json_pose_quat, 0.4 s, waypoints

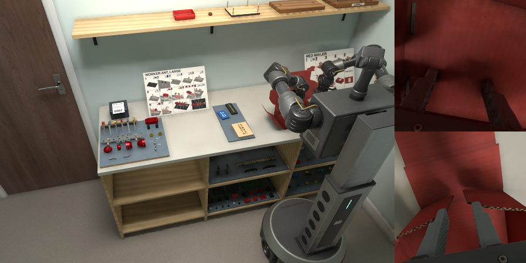R 481 -197 884, 0 0 -100, -100 3 0, 32. L 469 -11 815, 0 0 -100, -2 -100 0, 59. Base. Camera -801 983 2037, 72 -20 -66, -27 -96 0
{"right": {"position": [0.481, -0.197, 0.884], "rotation": [0.002, 0.697, -0.717, 0.001], "gripper": 0.032}, "left": {"position": [0.469, -0.011, 0.815], "rotation": [0.000, 1.000, -0.012, 0.001], "gripper": 0.059}, "base": [0.000, 0.000, 0.000]}

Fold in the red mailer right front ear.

{"right": {"position": [0.481, -0.187, 0.878], "rotation": [0.003, 0.698, -0.716, 0.003], "gripper": 0.026}, "left": {"position": [0.470, -0.011, 0.806], "rotation": [0.002, 1.000, -0.012, 0.001], "gripper": 0.060}, "base": [0.000, 0.000, 0.001]}
